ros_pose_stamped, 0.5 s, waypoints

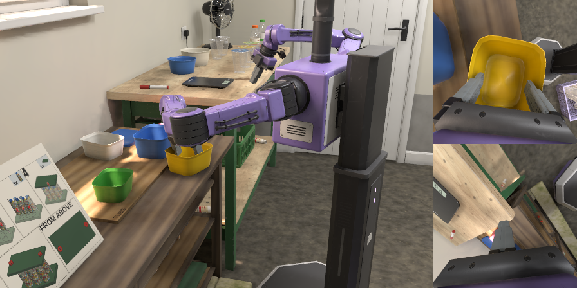R 436 -250 982, 41 9 -91, -90 20 -39, 0. L 434 205 800, -1 -37 -93, -100 2 0, 88. Base. Camera -513 1414 1411, 53 -77 -35, -83 -56 -1
right_pose: {position: {x: 0.4363, y: -0.2497, z: 0.9823}, orientation: {x: -0.624, y: 0.751, z: -0.100, w: 0.192}}
right_gripper: {position: 0.0000}
left_pose: {position: {x: 0.4344, y: 0.2053, z: 0.8005}, orientation: {x: 0.688, y: -0.701, z: 0.132, w: 0.137}}
left_gripper: {position: 0.0881}
base: {forward: 0.0000, left: 0.0000, turn_left: 0.000}

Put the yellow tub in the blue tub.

right_pose: {position: {x: 0.4364, y: -0.2498, z: 0.9823}, orientation: {x: -0.624, y: 0.751, z: -0.100, w: 0.192}}
right_gripper: {position: 0.0001}
left_pose: {position: {x: 0.4638, y: 0.1989, z: 0.8992}, orientation: {x: 0.728, y: -0.658, z: 0.141, w: 0.128}}
left_gripper: {position: 0.0940}
base: {forward: 0.0001, left: 0.0000, turn_left: 0.000}
